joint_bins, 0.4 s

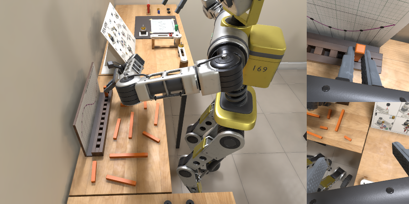R joints 41 64 11 129 -75 110 -172, 335 -279 377, 41 41 -82, 71 -70 1, 110. L joints 73 15 -99 88 -152 84 -76, 552 65 81, 67 24 -71, 33 -94 0, 13. Torso joints 439. Base. Camera 101 781 769, 21 -69 -69, -96 -29 0

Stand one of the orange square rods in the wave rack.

128 128 128 128 128 128 128 255 128 127 124 125 128 124 131 1 128 128 128 128
